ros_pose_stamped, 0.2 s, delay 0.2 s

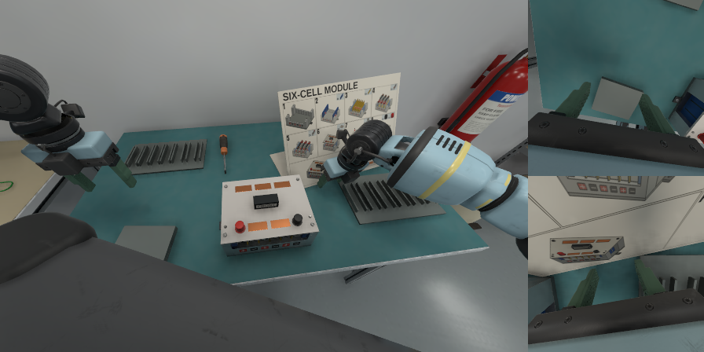R 590 -83 27, 20 14 -97, 58 -82 0, 60. L 320 426 162, -1 0 -100, 40 -92 0, 80. Base. Head 16 49. Camera 181 22 474, 63 18 -76, 28 -96 0
right_pose: {position: {x: 0.5902, y: -0.0831, z: 0.0265}, orientation: {x: -0.946, y: -0.300, z: -0.115, w: 0.036}}
right_gripper: {position: 0.0597}
left_pose: {position: {x: 0.3195, y: 0.4264, z: 0.1616}, orientation: {x: 0.979, y: 0.206, z: -0.003, w: 0.000}}
left_gripper: {position: 0.0798}
base: {forward: 0.0000, left: 0.0000, turn_left: 0.000}
head: {pan: 0.286, tilt: 0.860}

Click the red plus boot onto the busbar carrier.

right_pose: {position: {x: 0.6050, y: -0.0726, z: 0.0272}, orientation: {x: -0.949, y: -0.292, z: -0.115, w: 0.035}}
left_pose: {position: {x: 0.3195, y: 0.4265, z: 0.1615}, orientation: {x: 0.979, y: 0.206, z: -0.003, w: 0.000}}
base: {forward: 0.0000, left: -0.0001, turn_left: 0.000}
